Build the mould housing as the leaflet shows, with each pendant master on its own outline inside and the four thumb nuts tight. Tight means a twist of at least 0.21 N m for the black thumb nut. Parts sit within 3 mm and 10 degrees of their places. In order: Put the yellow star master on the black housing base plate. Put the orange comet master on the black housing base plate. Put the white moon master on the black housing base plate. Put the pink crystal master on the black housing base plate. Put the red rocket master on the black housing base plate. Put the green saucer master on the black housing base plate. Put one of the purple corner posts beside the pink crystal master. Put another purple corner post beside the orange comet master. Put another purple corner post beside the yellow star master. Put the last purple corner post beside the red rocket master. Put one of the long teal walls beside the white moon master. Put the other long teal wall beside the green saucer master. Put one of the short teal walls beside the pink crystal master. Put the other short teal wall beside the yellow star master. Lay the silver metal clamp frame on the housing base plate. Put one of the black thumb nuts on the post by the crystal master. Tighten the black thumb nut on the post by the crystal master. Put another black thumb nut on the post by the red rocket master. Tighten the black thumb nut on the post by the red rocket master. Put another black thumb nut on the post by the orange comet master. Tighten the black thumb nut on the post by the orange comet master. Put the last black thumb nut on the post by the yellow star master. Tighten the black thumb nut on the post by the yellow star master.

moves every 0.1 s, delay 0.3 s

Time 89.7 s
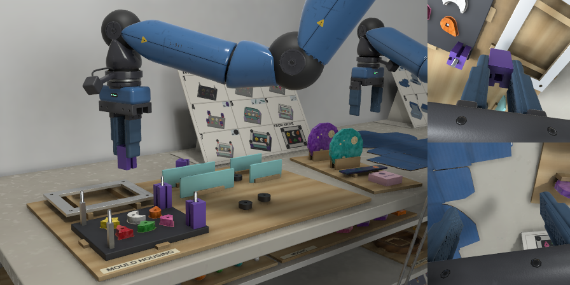C513 R610554601501600500423500436094e651520537 L457557474500600500423500564025e535510458

L484501470499509501500
L493503486500504501500
L497502496
hold
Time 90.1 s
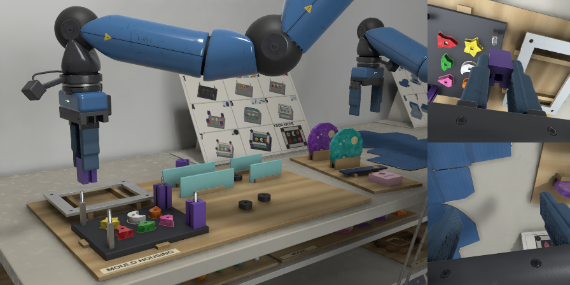C513 R610554601501600500423500436094e651520537 L444557453501600500439500579025e525504449

hold
hold
hold
L501501499
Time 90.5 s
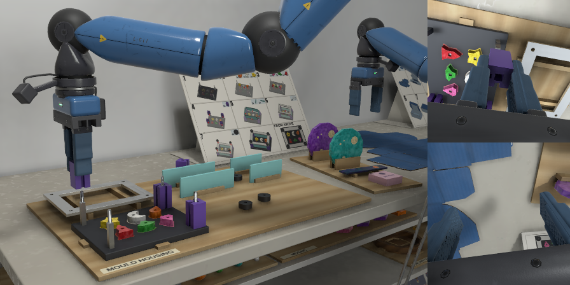C513 R610555601501600500423500436094e651520537 L443558451500600500441500580025e523503447

L502502499
L501504499
L500505500
L500505500
L501505500
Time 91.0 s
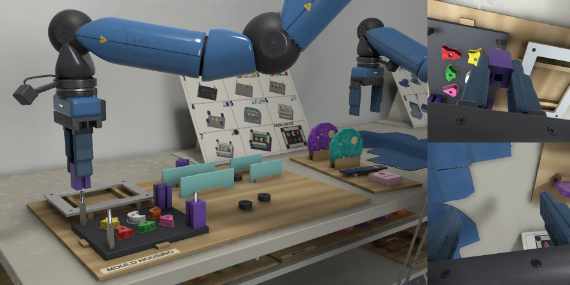C513 R610554601501600500423500436094e651520537 L443558450500600500440500580025e524503447

L501505500
L500505500
L500505500
L500504500
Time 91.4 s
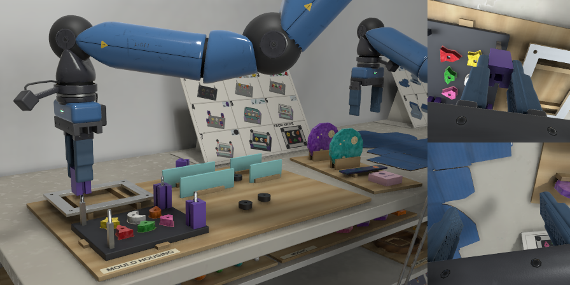C513 R610554601501600500423500436094e651520537 L444561450500600500440500580025e524503447

L501505500
L500505500
L500505500
L500504499
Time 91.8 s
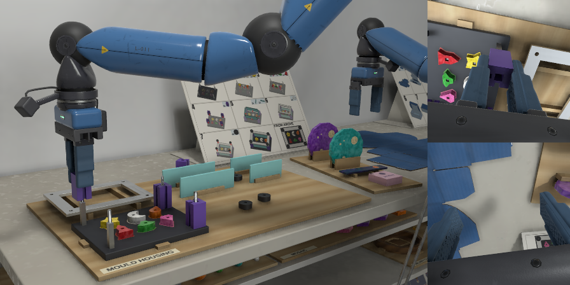C513 R610554601501600500423500436094e651520537 L444563450500600500440500580025e524503447

L501504499
L500504500
hold
hold
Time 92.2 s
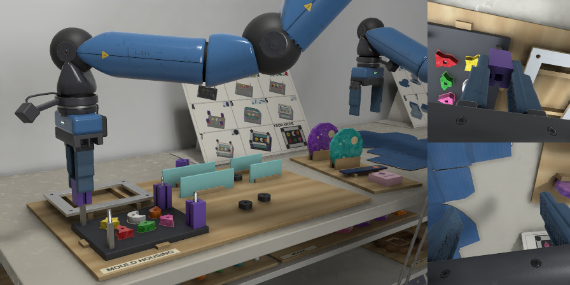C513 R610554601501600500423500436094e651520537 L444565450500600500440500580025e524503447

hold
hold
L501504500
L501509500
L500511500
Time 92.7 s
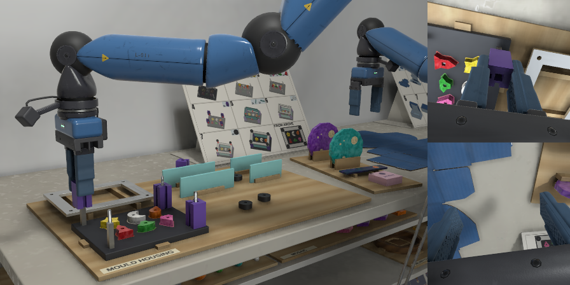C513 R610554601501600500423500436094e651520537 L444567450500600500440500580025e524503447

L500512500
L500512500
L501511500
L501508500
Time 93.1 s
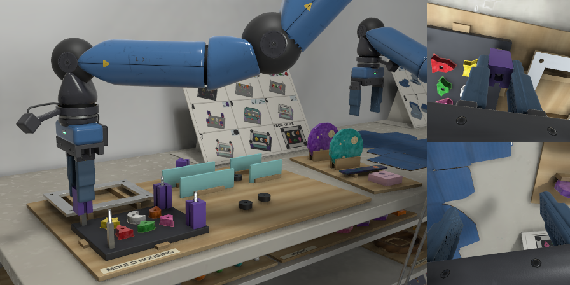C513 R610554601501600500423500436094e651520537 L444570450500600500440500580025e523503447

L501505499500500500515
L500503500500500500510
hold
hold
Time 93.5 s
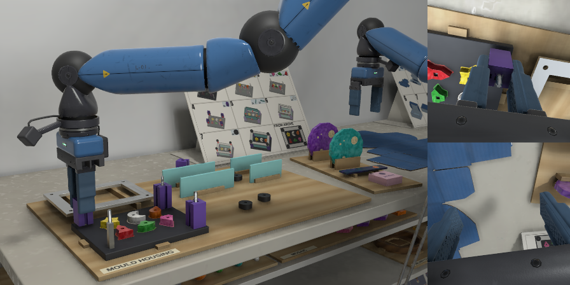C513 R610554601501600500423500436094e651520537 L444575450500600500440500580025e523502447

hold
hold
L500498500
L501493500
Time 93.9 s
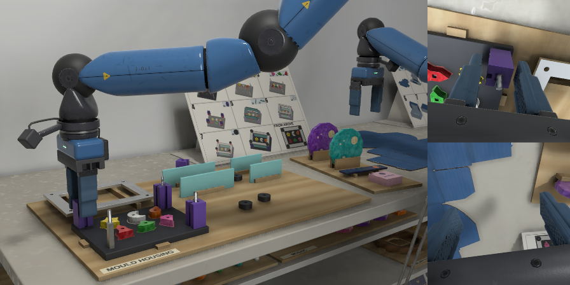C513 R610554601501600500423500436094e651520537 L444576450500600500440500580040e523502447

L501486500500500500505
L501476500
L501469503500499500500
L506476515500496500500
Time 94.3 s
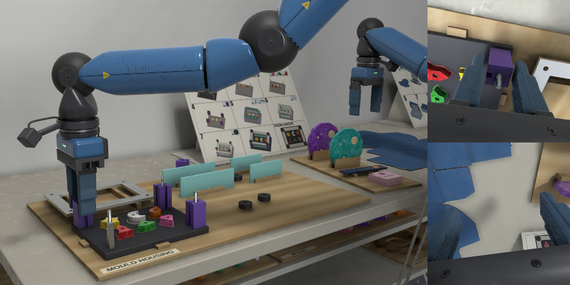C513 R610554601501600500423500436094e651520537 L444574450500600500440500580035e523502447

L513488528500493499500
L521496544500490499500
L525499555500488500500
L528501560500487500500
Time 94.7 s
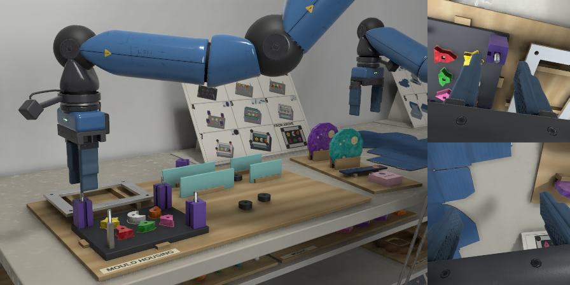C513 R610554601501600500423500436094e651520537 L445564453499600500438500579040e525504449

L528500560500486500500
L528500559500486499500
L528500559501486499500
L527500560501486500500
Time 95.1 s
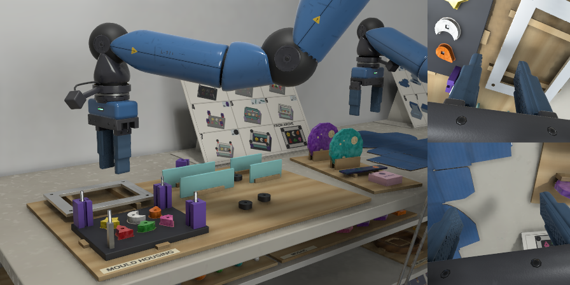C513 R610555601501600500423500436094e651520537 L455563476500600500426500567040e533509457

L527500561500486500500
L527500561500486500500
L527501559501486500500
L524508551501488500500
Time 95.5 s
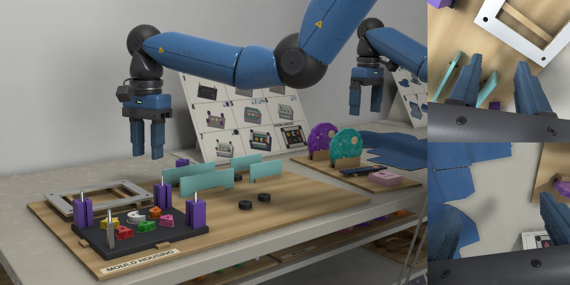C513 R610554601501600500423500436094e651520537 L467563502500600500413500549040e539510467

L520516540501491499500
L512516525501494500500
L504512510500497500500
L500506502
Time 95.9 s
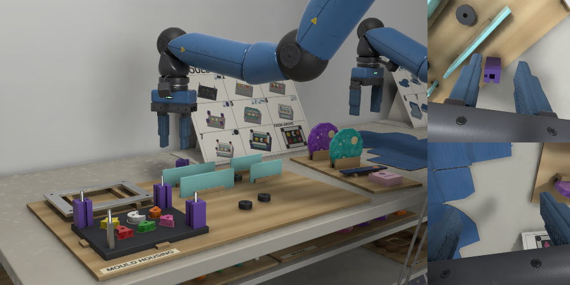C513 R610555602501600500423500436094e651520537 L479564527500600499405500531040e542508478

L500501500501500500500
L500500499
hold
hold
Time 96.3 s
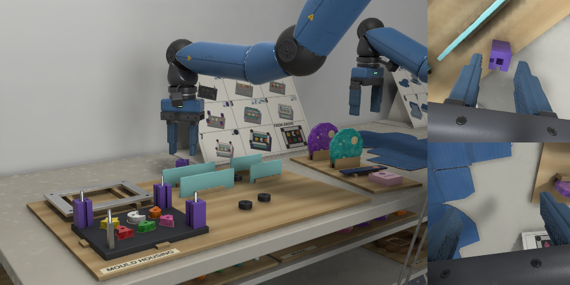C513 R610555601501600500423500436094e651520537 L482570534500600499403500525040e541506481

L500501500
L500504500
L500512500
L500519500
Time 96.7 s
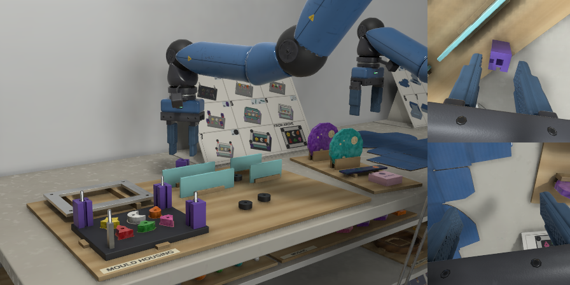C513 R610554601501600500423500436094e651520537 L482570534500600500403500525040e542506481

L500517500
L500511499
L500505499
hold
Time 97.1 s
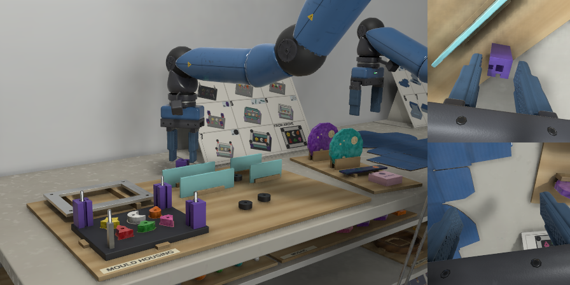C513 R610554601501600500423500436094e651520537 L482575534500600500403500525040e541506481

hold
L500500500500500500460
hold
hold
hold
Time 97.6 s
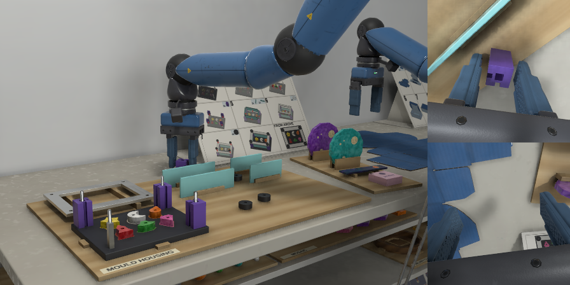C513 R610554601501600500423500436094e651520537 L482578534500600500403500525040e541506482

hold
hold
hold
hold
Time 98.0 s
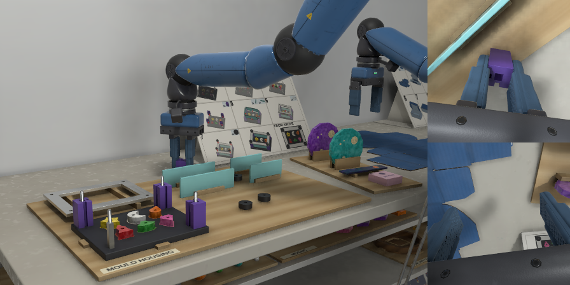C513 R610554601501600500423500436094e651520537 L481578534500600500403500525025e541506482

hold
hold
hold
L501499500
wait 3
L500495500
L500488499500499500500
L499476494500498500500
L497465486500497500500
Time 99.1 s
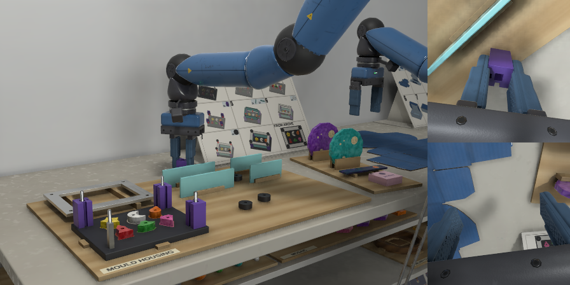C513 R610554601501600500423500436094e651520537 L482578534500600500403500525025e541506482

L494461470500493500500
L491464454500489499500
L489474443499487499500
L488486438499486500500
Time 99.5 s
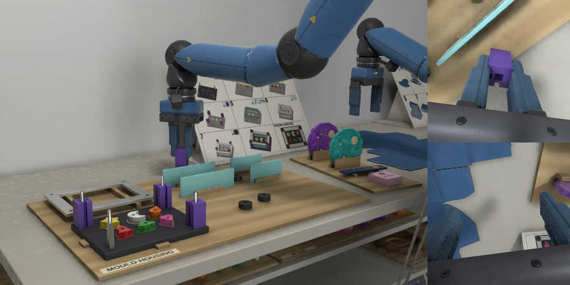C513 R610555602501600500423500436094e651520537 L481568531500600500403500522025e542508479

L488495437499485500500
L488499437499485499500
L487500437500485500500
L487500438500485500500
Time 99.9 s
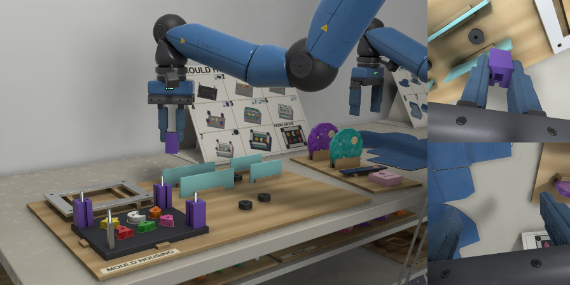C513 R610554601501600500423500436094e651520537 L477557508500600501400500504025e545513468

L488500438499486500500
L488500438499486500500
L488500438499485500500
L488499439499485500500
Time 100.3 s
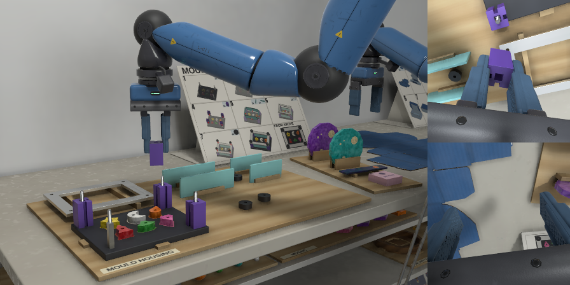C513 R610555601501600500423500436094e651520537 L471556481500600501402500481025e546516457

L487499439500485500500
L487499440500486500500
L489499447499488500500
L491501456499490500500
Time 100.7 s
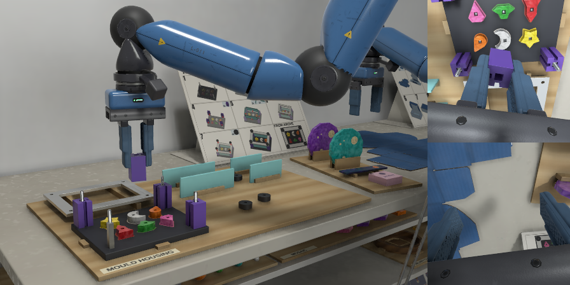C513 R610554601501600500423500436094e651520537 L466556453500600500408501460025e544516448

L494502472499493501500
L498504487499496501500
L499502496
L500500499
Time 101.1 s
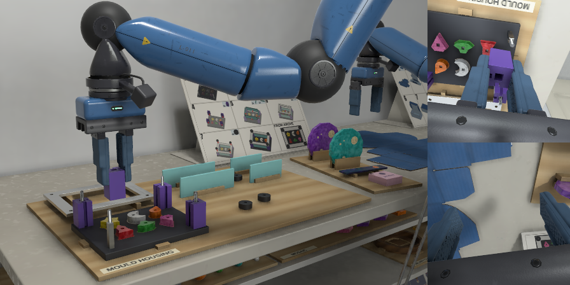C513 R610554601501600500423500436094e651520537 L461556430501600501418501443025e539513440

hold
hold
L500500500
L500501500
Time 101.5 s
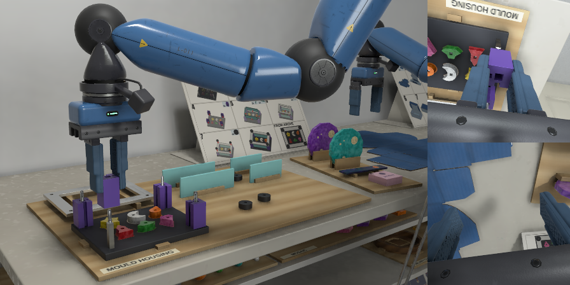C513 R610555601501600500423500436094e651520537 L461557426500600500420500440025e539513439

L500502501501501499500
L500504501
L500504500500500500500
L501505500
L501505500
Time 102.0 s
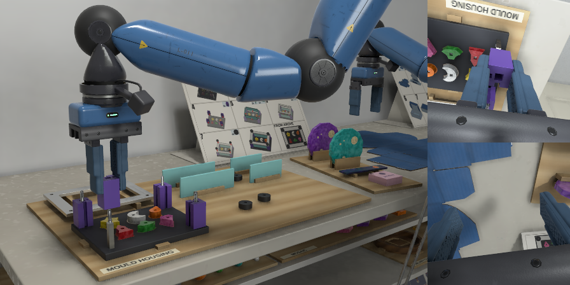C513 R610554601501600500423500436094e651520537 L461558426500600500419501441025e539513439

L500505500
L500505500
L500505500
L500505500
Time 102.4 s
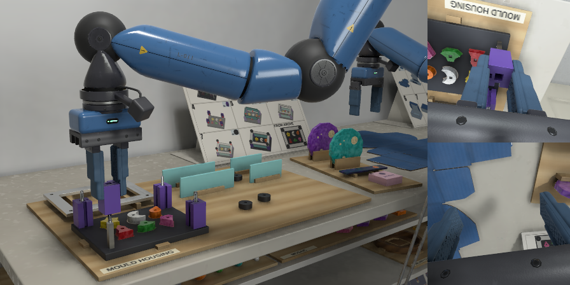C513 R610554601501600500423500436094e651520537 L461560426500600500419501441025e539513439

L500505500
L501505500
L501505500
L500505500
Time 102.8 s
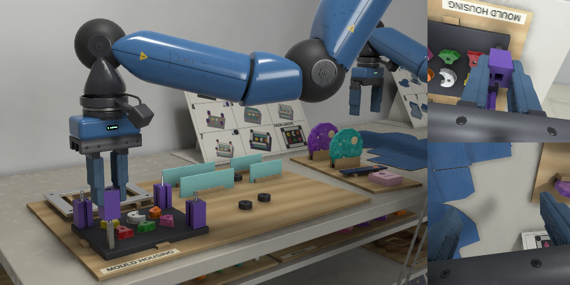C513 R610554601501600500423500436094e651520537 L461563426500600500419501441025e539513439

L500504500
L500503500
hold
hold
